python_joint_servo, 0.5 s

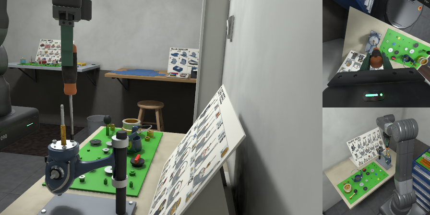R joints 23 28 76 -1 77 130, 483 -257 326, -3 0 -100, -46 89 1, 31. Torso joints 471. Base. Camera 747 -768 373, -13 96 -25, 99 15 5
arm.servo_j([0.406, 0.493, 1.334, -0.018, 1.342, 2.264])
arm.gripper.move(0.031)
torso.move(0.471)
base.move(0.000, 0.000, 0.000)

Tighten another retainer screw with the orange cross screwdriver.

arm.servo_j([0.403, 0.488, 1.322, -0.021, 1.367, 2.483])
arm.gripper.move(0.001)
